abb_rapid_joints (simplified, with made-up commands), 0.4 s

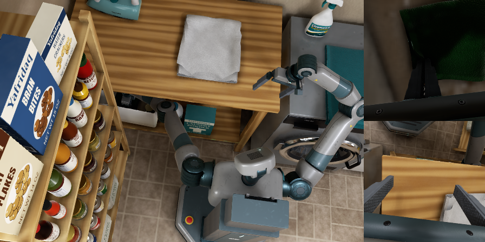R joints 125 26 -68 93 -49 103 -94, 438 -44 972, 0 31 -95, 0 95 31, 128. L joints 64 19 97 37 104 73 25, 590 671 234, -7 1 -100, 99 -10 -7, 3. Torso joints 272. Camera -327 325 2403, 37 0 -93, 12 -99 5
T_ROB_R: MoveAbsJ [125.5,26.1,-67.6,93.5,-48.6,102.7,-94.1], v10, fine, tool0;
T_ROB_R: g_MoveTo 128.0;
T_ROB_L: MoveAbsJ [63.8,18.9,97.0,37.4,103.6,73.3,24.5], v10, fine, tool0;
T_ROB_L: g_MoveTo 3.1;
Set_torso [272.2];

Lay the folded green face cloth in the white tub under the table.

T_ROB_L: MoveAbsJ [64.3,18.4,96.8,39.0,103.6,73.8,21.5], v20, fine, tool0;
T_ROB_L: g_MoveTo 4.5;
